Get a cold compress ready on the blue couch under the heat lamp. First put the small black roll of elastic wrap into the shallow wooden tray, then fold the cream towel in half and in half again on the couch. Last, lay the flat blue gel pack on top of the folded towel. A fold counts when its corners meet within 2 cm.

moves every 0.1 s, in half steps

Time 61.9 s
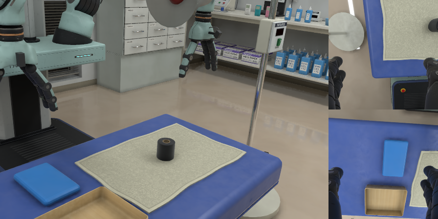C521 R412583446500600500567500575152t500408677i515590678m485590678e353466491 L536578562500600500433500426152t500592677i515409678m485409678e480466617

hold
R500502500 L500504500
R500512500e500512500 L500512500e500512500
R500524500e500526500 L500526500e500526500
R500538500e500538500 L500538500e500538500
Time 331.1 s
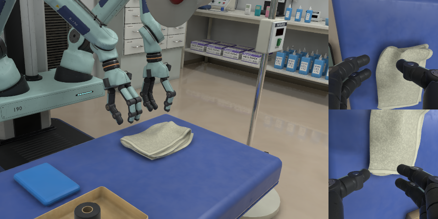C521 R473619530533591474571458443050t500463676i515536678m485536678e386500520 L502618563517598487576479438050t500537676i515465678m485464678e472495639

L500500500
hold
R499500496501496502500 L502500499t500499500i500502500m500502500
R496498484500480506500 L509500488501496504500t500496500i500505500m500505500
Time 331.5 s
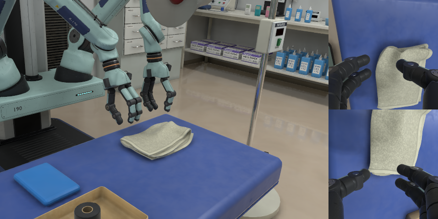C521 R472619529532591475573459445050t500463676i515536678m485536678e386500519 L502618563516598488576479439049t500536676i515465678m485465678e472495639

R492496473501464513500 L516502477502494507500
R493494469500456516500 L521502472504492507500t500499500i500501500m500501500
R493494469500456516500e475520450 L521502472505492505500t500493499i500506499m500505499
R491494469502456517500 L521500472505492505500t500499500i500501500m500501500
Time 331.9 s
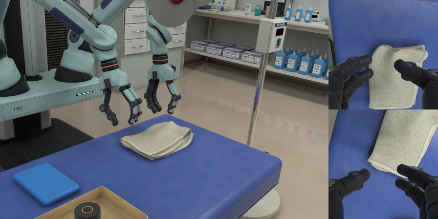C521 R471618523528595484590468470050t500463676i515536678m485536678e381502512 L506619557512599491580485443038t500531676i515470678m485470678e476499634

R492496467502456517500 L520500470503494505500t500497499i500504499m500503499
R493494469500454516500 L520500470502492507500t500502500i500498500m500499500
R491496469500452516500 L522502470504492507500t500501500
R492496467500452516500 L524502471505492505500t500501501m500499501
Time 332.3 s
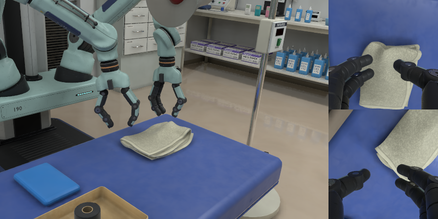C521 R468617516520598493598480501050t500463676i515536678m485536678e378507504 L511619551508600495584491447039t500532676i515470678m485470678e480504628

R494496466500450516500 L524502469505492505500
R497496464497446512500 L525502467504492507500
R497498462494442509500 L525502465504490507500
R499500465493440504500e490520475 L527502466504490507500
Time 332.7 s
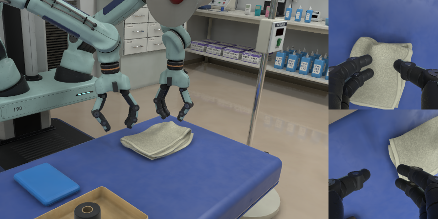C521 R467616509515599497591488540050t500463676i515536678m485536678e377511500 L516619544503600499588497452040t500532677i515469678m485470678e483511620

R502500468490440498500 L524502469504492507500
R502506468490442491500 L513502483
R505506470489442485500
R507506471488444481500 L500498500
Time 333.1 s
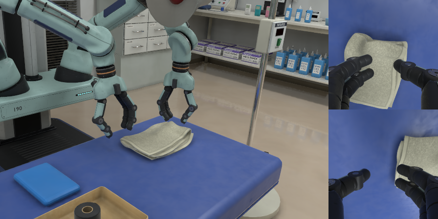C521 R469617503523597498565486575050t500463676i515536678m485536678e373514495 L518619541500600501589500455040t500532677i515469678m485470678e484516615

R509506471489446477500
R508508475490448473500 L500500500
R510510476489448470500
R512512476489450468500e448540452
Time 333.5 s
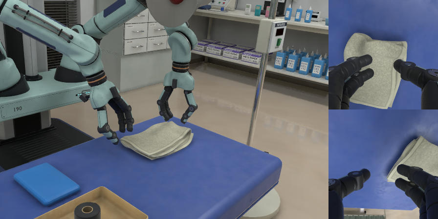C521 R471619497541591502529485594050t500463676i515536678m485536678e364517488 L518619541500600500589500455040t500532677i515469678m485470678e484515615

R514514477492450467500
R515514475492450465500
R514512477492452465500
R514512479494456467500e446604443
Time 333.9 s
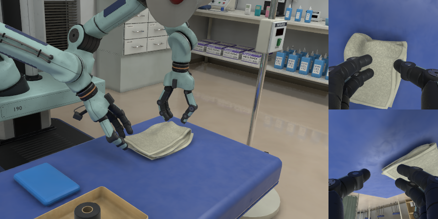C521 R475621493559580514492488599050t500463676i515536678m485536678e353530477 L518619541500600500589500455040t500532677i515469678m485470678e484515615

R513514481495460470500e452618447
R517516484495462470500e459620457
R518518486497466470500e473626466
R521522491499468471500
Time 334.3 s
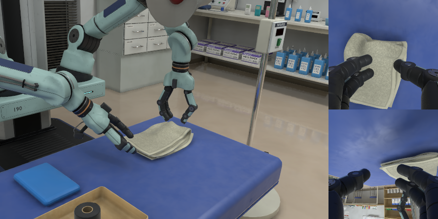C521 R478624490568568529464496593050t500463676i515536678m485536678e345555468 L518620541500600500589500455040t500532677i515469678m485470678e484515616

R525532498503474472500
R533542508507482471500
R526538511507490479500
R513520505503496488500
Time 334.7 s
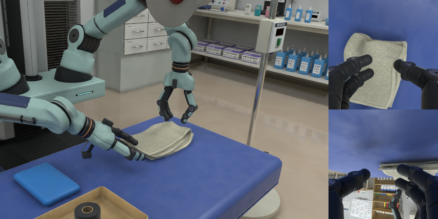C521 R484631491574555540453500588050t500463676i515536678m485536678e344580466 L518620541500600500589500454040t500532677i515469678m485470678e484515616

hold
hold
hold
R493498519 L504522501
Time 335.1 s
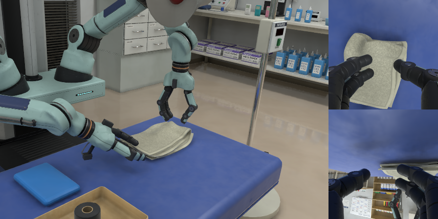C521 R484631492575554539453500588050t500463676i515536678m485536678e344582466 L518620541500600500589500454040t500532677i515469678m485470678e484515616

R487496536 L505544503
R483496541 L507552506
R483498541 L506542508
R483496541 L508534508
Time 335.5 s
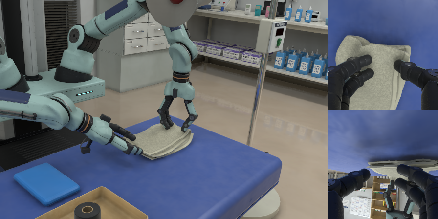C521 R481631500575554539453500588050t500463676i515536678m485536678e342577466 L519630542500600501589501455040t500532677i515469678m485470678e487520614

R483498541 L508526508
R484496539 L509520506
R484498539 L508520508
R490498524 L505514505
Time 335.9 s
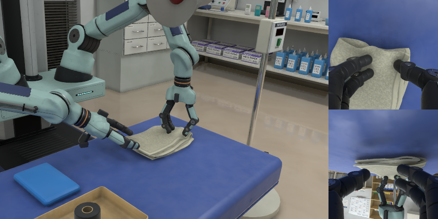C521 R478630508575554539453500588050t500463676i515536678m485536678e341571466 L521634544500600500589500454039t500531676i515470678m485470678e488522614

R496498509 Lt500501500
Li500500501
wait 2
R502506500
R502512500 Lt500501501
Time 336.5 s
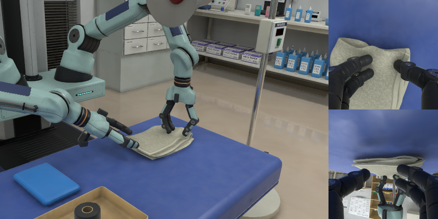C521 R477630509575554539453500588050t500463676i515536678m485536678e341571466 L521634543500600500589500454039t500532676i515470678m485470678e488522614

R500516498
R500514498 Li500499501
R500514500 Lm500499499
R502512500 Li500499500
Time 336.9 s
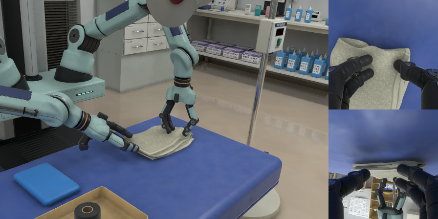C521 R477633509575554539453500588050t500463676i515536678m485536678e341573466 L521633543500600500589500454039t500532677i515470678m485470678e488522615

R500508500 Lt500502500
hold
hold
Ri500500501 Li500498501m500500501
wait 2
R500502498
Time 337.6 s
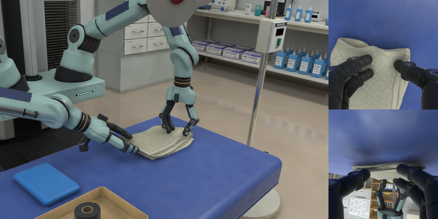C521 R477634509575554539453500588050t500463676i515535678m485536678e341574466 L521634543500600500589500454040t500532676i515470678m485469678e488522615

R500504500
R497502503 Li500498500
R494502507
R494502509
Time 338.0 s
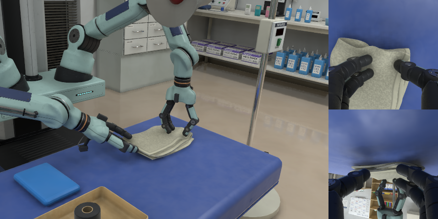C521 R477634509575554539453500588050t500463676i515534678m485536678e341573466 L521634543500600500589500454040t500532676i515470678m485469678e488522614

R494502507
Ri500502500 Lt500501501
hold
Li500498501
Ri500503500
R500500500t500498500i500505500m500502500
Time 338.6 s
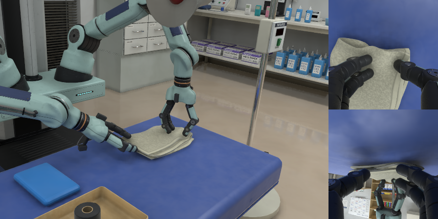C521 R476634510575554539453500588050t500463676i515535678m485536678e341572466 L521633543500600500589500454040t500532677i515469678m485469678e488522615

R498486501500498502500t500495500i500509500m500505500
R494472507501498502500t500493500i500512500m500507500e492494498 Lt500502500
R486476521503494505500t500495500m500505500e494494500 Le503502503
R479494534502490507500i500502500
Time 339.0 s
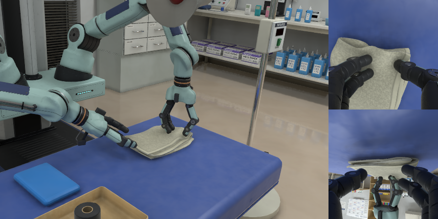C521 R474631513572555542451498587064t500457676i515546678m485542678e340571466 L521634543500600500589500454040t500532677i515469678m485469678e489521614

R477506544504488509500i500498500
R477506542504488509500
R482514531502492507500i500498500
R490520516501494502500
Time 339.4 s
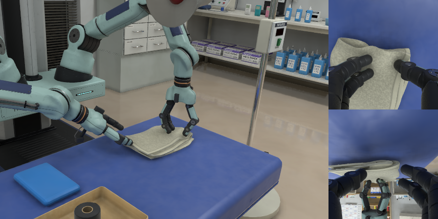C521 R470633520566558548445493583064t500456676i515543678m485542678e340571466 L521634544500600500589500454040t500532677i515470678m485469678e489522615

R497514505
hold
hold
R502508500 Li500498501
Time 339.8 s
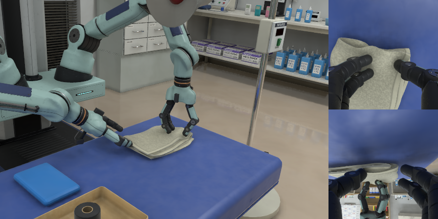C521 R470634521566558549444493583064t500456676i515543678m485542678e340573466 L521634543500600500589500454040t500532677i515470678m485469678e489522615

R502516500
hold
R500504498
hold
hold
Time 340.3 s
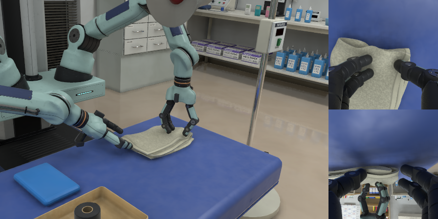C521 R470636521566558549444493583063t500456676i515543678m485542678e341574466 L521634544500600500589500454040t500532677i515470678m485469678e489522615

Lt500501501
Rt500503500i500497500m500497500
R500500502i500498500m500498500
Rt500512498i500491499m500491499
Rt500502500i500498500m500498500 Lt500501500
Rt500506499i500495499m500495499
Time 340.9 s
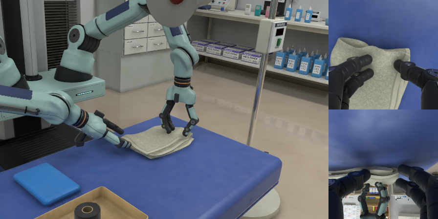C521 R470636521566558549444493583050t500464676i515537677m485536677e341574466 L521633543500600500589500454040t500532677i515470678m485469678e489522615

Rt500496501i500501501m500502501
hold
hold
Rm500501500
Ri500501500
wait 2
R500502500503500503500i500501500
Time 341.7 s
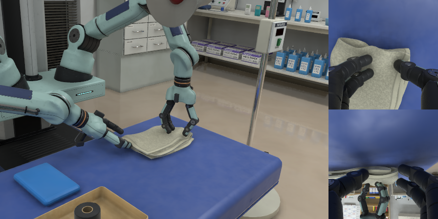C521 R470636521565558549444493583055t500460676i515538678m485538678e341574466 L521633543500600500589500454040t500532677i515470678m485469678e489522615

R500502500505498503500
R500502500503498503500
hold
Li500498500
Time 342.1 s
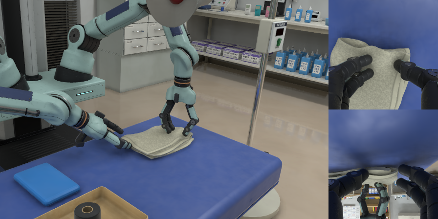C521 R470636521564558551444490582056t500460676i515539678m485538678e341576466 L521634543500600500589500454040t500532677i515469678m485469678e489522615

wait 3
R497500503502502500500t500502500i500498500m500498500 Lt500502500
R497502505t500501500i500499500m500499500
R497502503t500507499i500494499m500494499
Rt500501500i500499500m500498500
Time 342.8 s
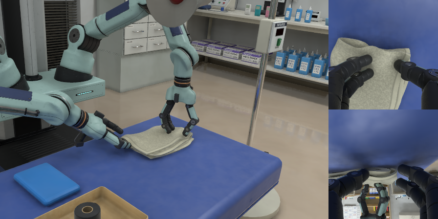C521 R469637522564557551444490583052t500462676i515537678m485536678e340575466 L521634544500600500589500454040t500532676i515469678m485469678e489522615

Rt500503500i500497500m500498500 Lt500501500
Rt500510498i500492499m500493499 Li500498501
Rt500501500i500499500m500500501
R500500500500500502500m500501500
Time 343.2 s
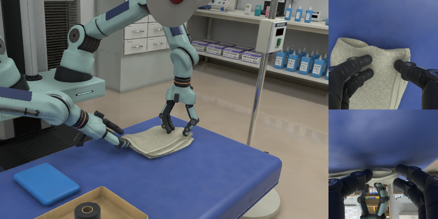C521 R469636522564557551444489582041t500469675i515533678m485531678e340575466 L521634544500600500589500454040t500532676i515469678m485469678e489522615

Rt500495501 Lt500501501m500501500
R500500500500500500500i500502501
Rm500501500
R500498500t500496500i500504500m500504500
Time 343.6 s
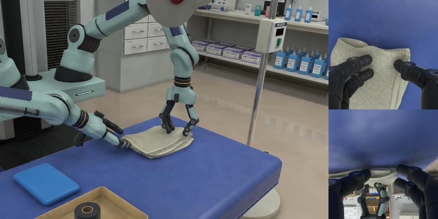C521 R469636521564558551445489583047t500464676i515535678m485534678e340575466 L521634543500600500589500454040t500532677i515470678m485470678e489522615

R500496500t500493500i500508500m500507500
R500486494t500490500i500510500m500510500
R500474485t500489500i500511500m500511500
R503468480501500502500t500488500i500511500m500512500
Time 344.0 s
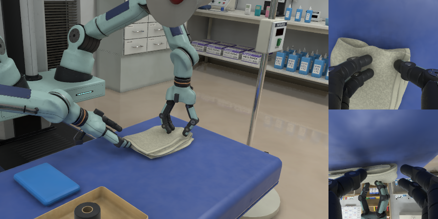C521 R469634520564558551445489583067t500455676i515544678m485544678e340574466 L521634544500600500589500454040t500532677i515470678m485470678e489522615

R512470478503500503500t500488500i500511500m500512500 Lm500500499
R518478478503500503500t500488500i500511500m500512500 Lm500499500
R524486479505500505500t500489500i500511500m500511500 Li500497501m500499500
R527492482507500506500t500489500i500512500m500511500 Lm500500501
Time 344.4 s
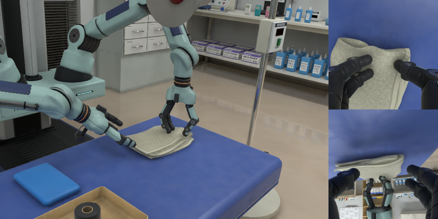C521 R472629516563558552445486582095t500440676i515558678m485558678e342573466 L521633544500600500589500454040t500532677i515469678m485469678e489522615

R529494483507500506500t500492500m500509500
R527494482505502505500
R527494482504502507500
R527494482505502505500 Li500498501
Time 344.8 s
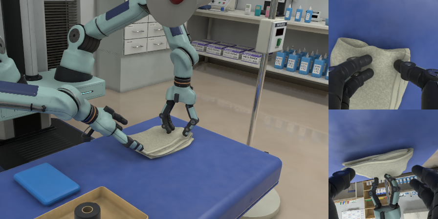C521 R477627512560559554446479582111t500433676i515566678m485566678e348574467 L521633543500600500589500454040t500532677i515469678m485469679e489522615

R528494480505500505500 Lm500500499
R527494482505500505500
R529494483506502508500
R529496483506502508500
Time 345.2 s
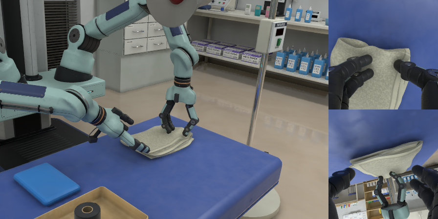C521 R483626508558559557448474581111t500432676i515566678m485567678e355574468 L521634543500600500589500454040t500532677i515469678m485469678e489522615

R527496482505502505500
R526500488503500503500
R524504494503500503500
R523510500e523516508 Lm500500501
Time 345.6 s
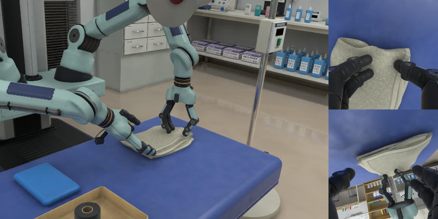C521 R489626505556559559449469580111t500432676i515566678m485567678e361575469 L521634544500600500589500454040t500532677i515469678m485469678e489522615

R519514505501502502500
R516514508
R514516510 Lm500501500
R511512507
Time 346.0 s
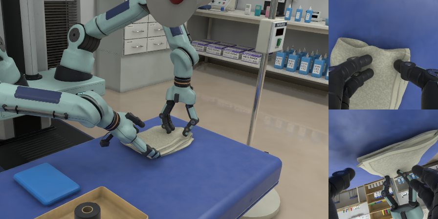C521 R492629507556559559450468580111t500432676i515566678m485567678e365578471 L521634543500600500589500454040t500532677i515469678m485469678e489522615

hold
R502500500
hold
hold
R493496502
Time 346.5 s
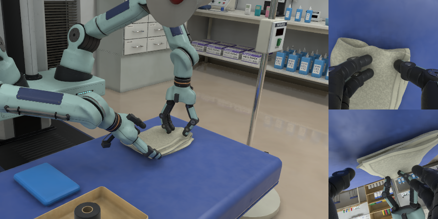C521 R493630507556559558450468580111t500432676i515566678m485567678e366578471 L521634543500600500589500454040t500532677i515469678m485469678e489522615

R488494505
R488500505
R490508506
R490512506
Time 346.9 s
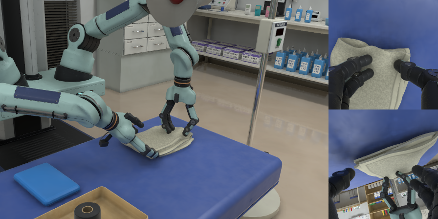C521 R491630508556559558450468580111t500432676i515566678m485567678e364578470 L521634543500600500589500454040t500532677i515469678m485469678e489522615

R492512506
R494508507
R495504505 Lm500500499
R495502503
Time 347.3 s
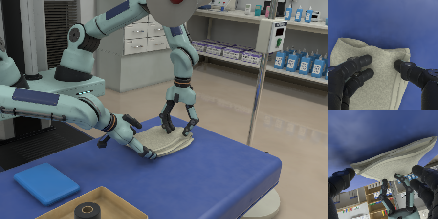C521 R489631510556559558450468580111t500432676i515566678m485567678e362579470 L521634544500600500589500454040t500532677i515469678m485470678e489522615

hold
Lt500502500i500498500
hold
hold
L500482500t500497500i500503500m500502500
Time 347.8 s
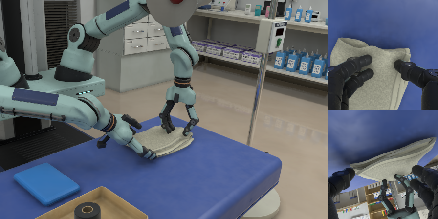C521 R489632510556559558450468580111t500432676i515566678m485567678e362579470 L521633544500600500589500454040t500532676i515470678m485469677e489522615

L497462495t500496500i500504500m500504500
L487460478498500501500i500504500
L475474459497500505500t500496500i500505500m500503501
L468488447496500507500t500496500i500504500m500503500
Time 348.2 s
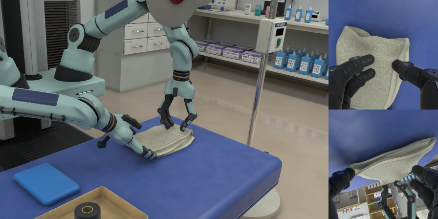C521 R489632510556559558450468580111t500432676i515566678m485567678e362579470 L518627538498600499589501455031t500527676i515475678m485473678e487520614

L463496441496498507500t500496500i500504500m500504500
L465500442496498507500t500496500i500504500m500505500
L465500442496500507500t500496500i500504500
L465500442496500509500t500496500i500504500m500504500
